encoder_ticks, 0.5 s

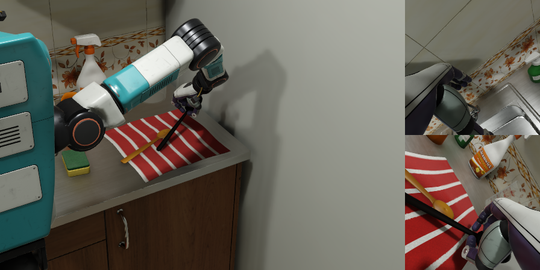R joints -3 113 -48 78 14 35 68, 365 -674 64, 7 -16 -98, 92 39 1, 0, tips 18 35 104, 19 60 104, 7 32 76, -8 29 69, -16 30 60. L joints 113 9 -87 87 72 -89 78, 563 -98 309, 0 0 -100, -100 0 0, 93, tips 15 10 122, 21 -103 119, 4 -105 123, -13 -106 119, -28 -102 98. Torso joints 350. Camera -1084 204 1086, 70 -46 -54, -53 -85 3
2011,3329,1503,2933,2208,2441,2826,0,18,35,104,19,60,104,7,32,76,-8,29,69,-16,30,60,3338,2153,1059,3041,2862,1034,2933,93,15,10,122,21,-103,119,4,-105,123,-13,-106,119,-28,-102,98,350

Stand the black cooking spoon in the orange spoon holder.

2025,3364,1489,2946,2216,2459,2838,0,18,39,102,19,57,103,7,32,72,-8,29,65,-16,31,60,3338,2153,1059,3042,2862,1033,2933,93,15,10,122,21,-103,119,4,-105,123,-13,-106,119,-28,-102,98,350
